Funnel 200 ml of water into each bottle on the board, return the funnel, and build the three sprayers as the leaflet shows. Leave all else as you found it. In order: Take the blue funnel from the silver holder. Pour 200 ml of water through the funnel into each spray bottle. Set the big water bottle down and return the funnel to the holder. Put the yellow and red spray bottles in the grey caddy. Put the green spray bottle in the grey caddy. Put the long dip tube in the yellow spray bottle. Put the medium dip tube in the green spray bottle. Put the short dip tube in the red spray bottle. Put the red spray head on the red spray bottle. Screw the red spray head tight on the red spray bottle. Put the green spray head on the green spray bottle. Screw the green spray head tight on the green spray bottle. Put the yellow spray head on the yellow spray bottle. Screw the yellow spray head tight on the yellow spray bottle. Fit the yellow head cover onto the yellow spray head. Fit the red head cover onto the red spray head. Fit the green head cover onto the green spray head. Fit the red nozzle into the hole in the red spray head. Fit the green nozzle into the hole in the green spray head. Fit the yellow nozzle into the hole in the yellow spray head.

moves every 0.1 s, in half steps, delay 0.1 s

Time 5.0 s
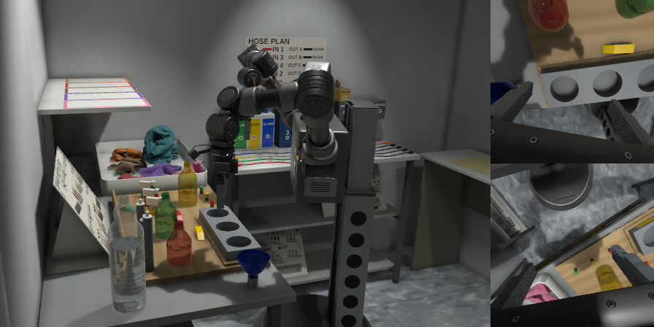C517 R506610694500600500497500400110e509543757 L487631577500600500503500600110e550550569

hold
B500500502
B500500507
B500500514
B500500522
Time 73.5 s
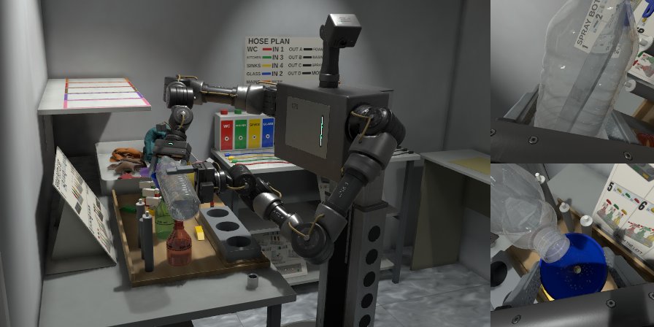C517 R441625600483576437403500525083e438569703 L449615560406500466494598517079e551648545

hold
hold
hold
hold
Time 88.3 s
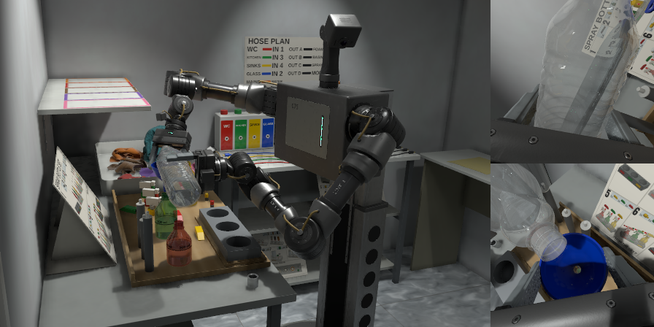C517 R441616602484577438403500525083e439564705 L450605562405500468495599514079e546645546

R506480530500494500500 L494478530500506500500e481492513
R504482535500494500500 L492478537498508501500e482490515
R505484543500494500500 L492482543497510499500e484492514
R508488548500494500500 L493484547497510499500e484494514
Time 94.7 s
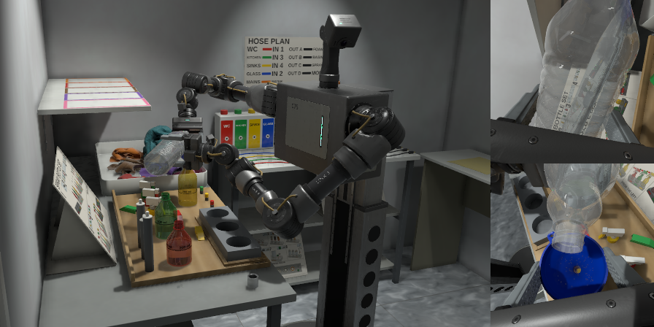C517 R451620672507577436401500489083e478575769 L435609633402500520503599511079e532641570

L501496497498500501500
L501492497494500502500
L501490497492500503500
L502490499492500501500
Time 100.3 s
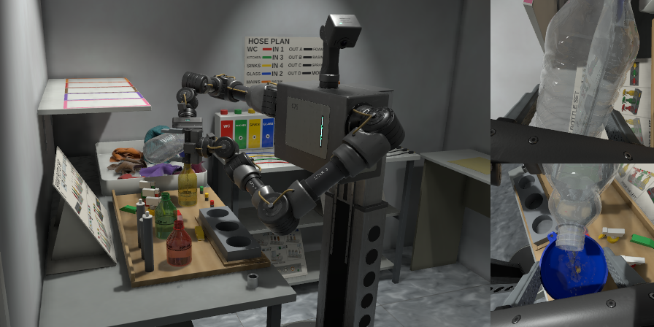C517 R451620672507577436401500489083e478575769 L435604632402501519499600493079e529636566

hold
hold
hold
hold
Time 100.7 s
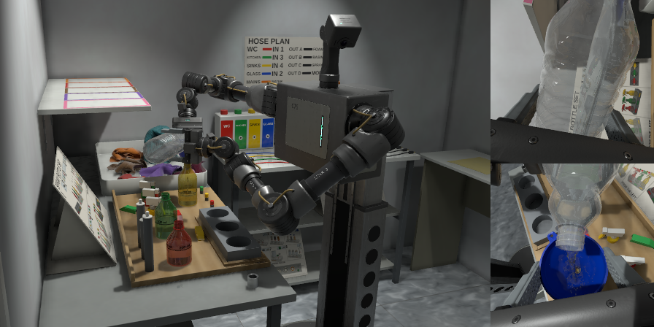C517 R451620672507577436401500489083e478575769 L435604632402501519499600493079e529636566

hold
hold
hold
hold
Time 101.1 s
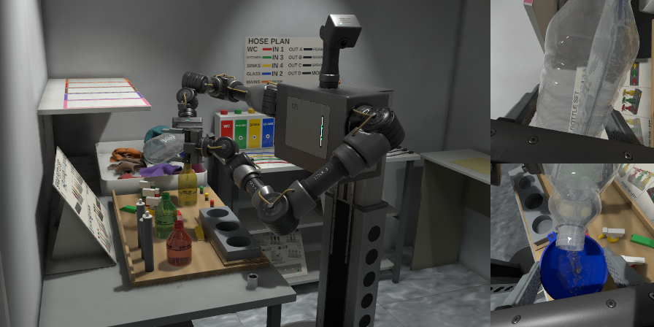C517 R451620672507577436401500489083e478575769 L435604632402501519499600493079e529636566

hold
hold
hold
hold
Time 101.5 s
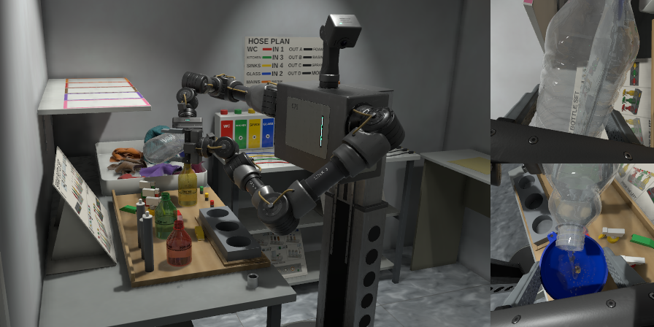C517 R451620672507577436401500489083e478575769 L435604632402501519499600493079e529636566

hold
hold
hold
hold
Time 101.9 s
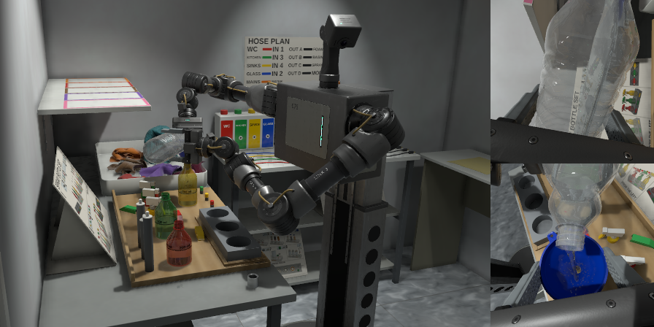C517 R451620672507577436401500489083e478575769 L435604632402501519499600493079e529636566

hold
hold
hold
hold
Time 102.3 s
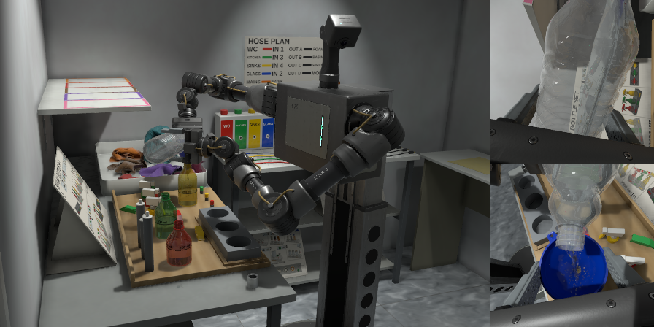C517 R451620672507577436401500489083e478575769 L435604632402501519499600493079e529636566

hold
hold
hold
hold
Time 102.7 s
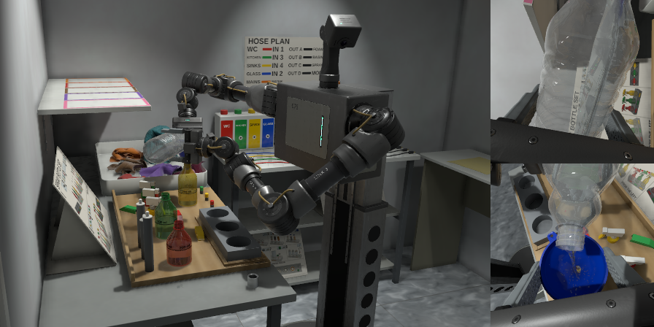C517 R451620672507577436401500489083e478575769 L435604632402501519499600493079e529636566

hold
L500504500504500501500
L500508500510500499500
L501514502516500497500
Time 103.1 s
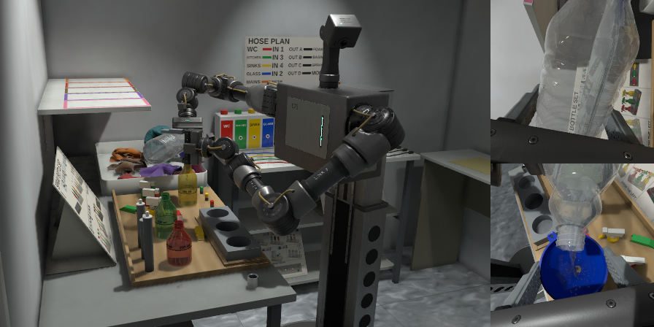C517 R451620672507577436401500489083e478575769 L435604632402500519499600495079e529637566

L501516504518500496500
L501514504516500497500
L501510504512500498500
L501506502
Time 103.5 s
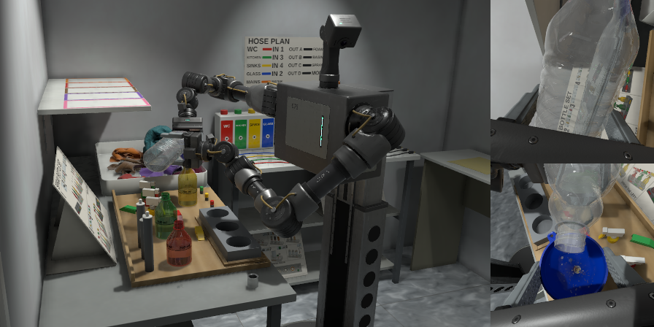C517 R451620672507577436401500489083e478575769 L435607633402500520502600507079e532640569

L502502499502500499500
hold
hold
hold
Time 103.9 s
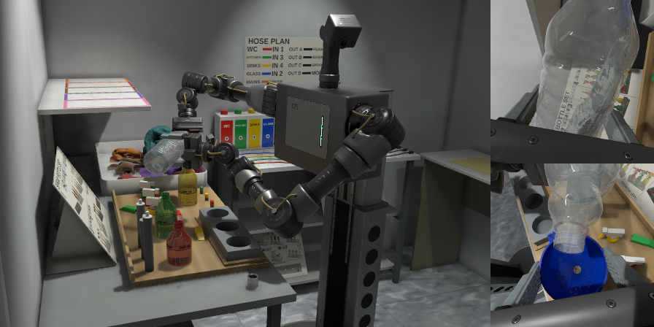C517 R451620672507577436401500489083e478575769 L435608633402501520502600509079e532641569

L500498500
hold
hold
hold
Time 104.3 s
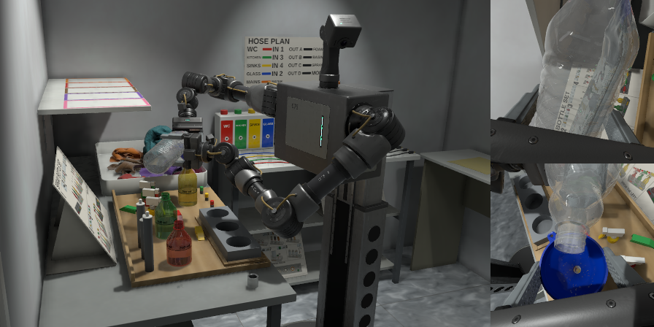C517 R451620672507577436401500489083e478575769 L434608633402501520502600508079e532641569

hold
hold
hold
hold
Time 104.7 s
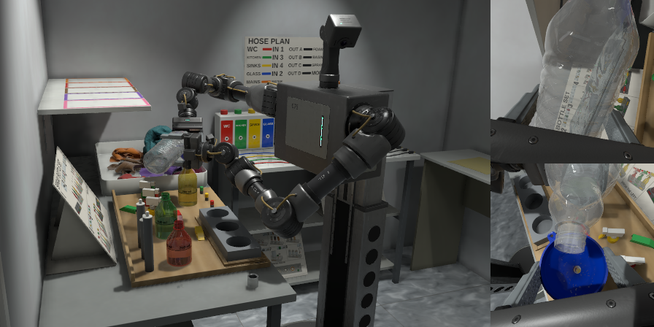C517 R451620672507577436401500489083e478575769 L434608633402501520502600508079e532641569

hold
hold
hold
hold
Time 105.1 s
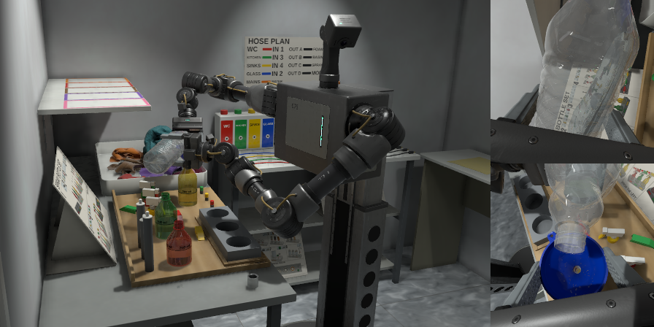C517 R451620672507577436401500489083e478575769 L434608633402501520502600508079e532641569

hold
hold
hold
hold
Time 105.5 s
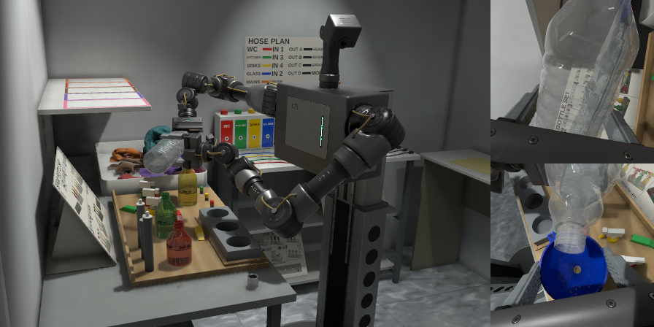C517 R451620672507577436401500489083e478575769 L434608633402501520502600508079e532641569

hold
hold
hold
hold
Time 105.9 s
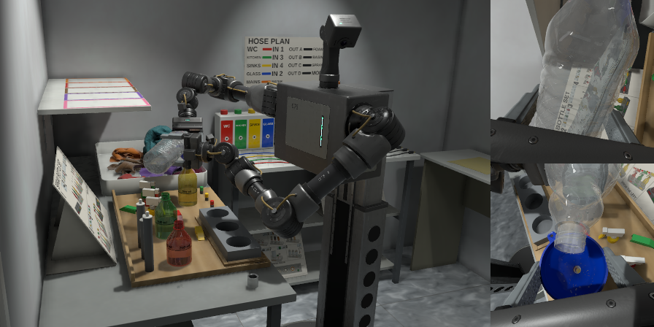C517 R451620672507577436401500489083e478575769 L434608633402501520502600508079e532641569

hold
hold
hold
hold
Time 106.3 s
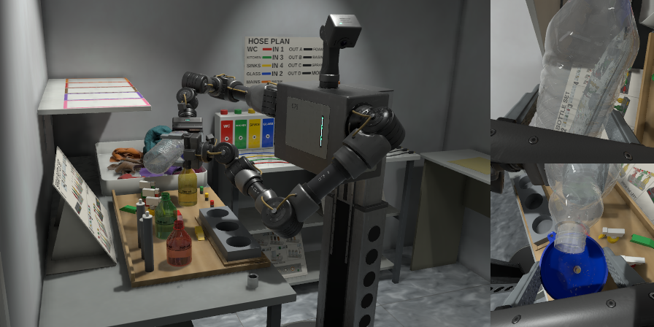C517 R451620672507577436401500489083e478575769 L434608633402501520502600508079e532641569

hold
hold
hold
hold
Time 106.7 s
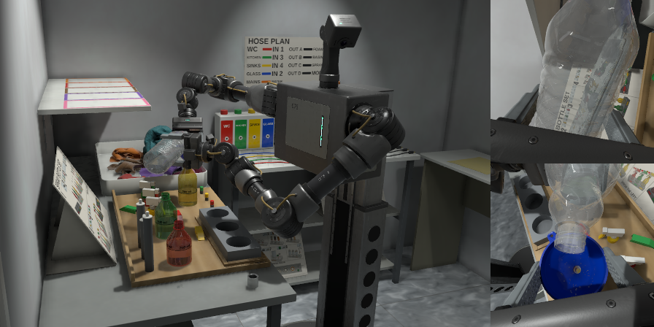C517 R451620672507577436401500489083e478575769 L434608633402501520502600508079e532641569

hold
hold
hold
hold
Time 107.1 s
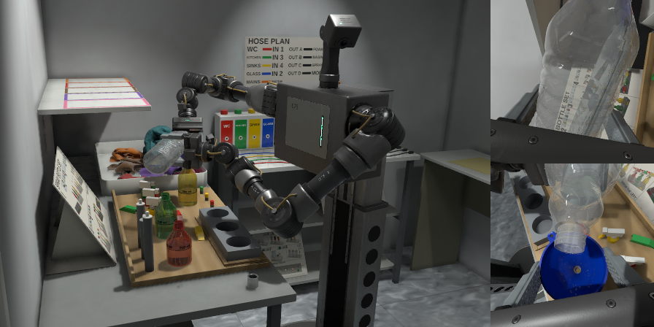C517 R451620672507577436401500489083e478575769 L434608633402501520502600508079e532641569

hold
L501496497503500501500
L502492493504500501500
L502488487508500499500e499498492
